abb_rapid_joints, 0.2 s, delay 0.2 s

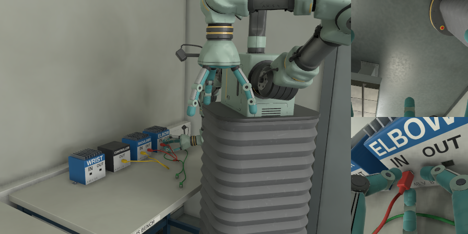R joints -3 70 -90 64 78 98 131, 239 -687 50, 93 -33 -16, -28 -36 -89, 28, tips 0 -20 147, 21 13 148, -18 11 147. L joints 8 121 9 119 -90 109 -96, 299 412 485, 0 0 -100, 0 -100 0, 142, tips 0 82 147, 71 -41 147, -71 -41 147. Torso joints 487. Base. Camera 537 1131 627, -19 -96 -22, -98 19 1
T_ROB_R: MoveAbsJ [-3.2,70.4,-89.7,64.5,78.4,98.2,130.8], vmax, fine, tool0;
T_ROB_R: g_MoveTo 28.1;
T_ROB_R: Set_thumb [0.0,-20.2,147.0];
T_ROB_R: Set_index [21.0,12.6,148.1];
T_ROB_R: Set_middle [-18.2,11.4,147.1];
T_ROB_L: MoveAbsJ [8.1,120.8,9.3,119.2,-89.8,109.0,-95.6], vmax, fine, tool0;
T_ROB_L: g_MoveTo 142.1;
T_ROB_L: Set_thumb [0.0,82.0,146.6];
T_ROB_L: Set_index [71.1,-41.0,146.5];
T_ROB_L: Set_middle [-71.1,-41.0,146.5];
Set_torso [487.2];
Set_base [0.0,0.0,0.0];

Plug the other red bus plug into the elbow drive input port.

T_ROB_R: MoveAbsJ [-1.9,70.9,-92.3,69.8,78.9,100.8,125.9], vmax, fine, tool0;
T_ROB_R: g_MoveTo 23.0;
T_ROB_R: Set_thumb [0.0,-19.6,146.8];
T_ROB_R: Set_index [17.1,9.6,146.2];
T_ROB_R: Set_middle [-16.7,9.4,146.5];
T_ROB_L: MoveAbsJ [8.0,120.8,9.4,119.1,-89.7,109.1,-95.7], vmax, fine, tool0;
Set_base [-0.1,0.0,0.0];
